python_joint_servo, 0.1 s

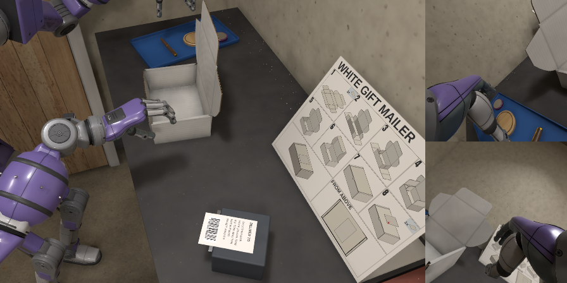R joints 71 41 -64 133 -5 -50 60, 490 29 991, 57 41 -71, 58 41 70, 52, tips 15 13 124, 21 81 125, 4 80 126, -13 81 121. L joints 15 51 54 101 62 -78 -11, 398 589 971, 19 4 -98, -96 -21 -20, 96, tips 15 12 123, 21 -106 124, 4 -106 125, -13 -107 122. Torso joints 404. Base. Camera 718 -569 1615, -11 67 -74, 99 16 0
right.servo_j([1.236, 0.711, -1.113, 2.328, -0.087, -0.880, 1.049])
right.gripper.move(0.052)
right.move_thumb(0.015, 0.013, 0.124)
right.move_index(0.021, 0.081, 0.125)
right.move_middle(0.004, 0.080, 0.126)
right.move_ring(-0.013, 0.081, 0.121)
left.servo_j([0.256, 0.890, 0.940, 1.768, 1.074, -1.365, -0.185])
left.gripper.move(0.096)
left.move_thumb(0.015, 0.012, 0.123)
left.move_index(0.021, -0.106, 0.124)
left.move_middle(0.004, -0.106, 0.125)
left.move_ring(-0.013, -0.107, 0.122)
torso.move(0.404)
base.move(0.000, 0.000, 0.000)

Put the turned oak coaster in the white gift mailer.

right.servo_j([1.236, 0.711, -1.113, 2.328, -0.087, -0.879, 1.049])
right.gripper.move(0.053)
left.servo_j([0.279, 0.879, 0.872, 1.780, 0.913, -1.313, -0.011])
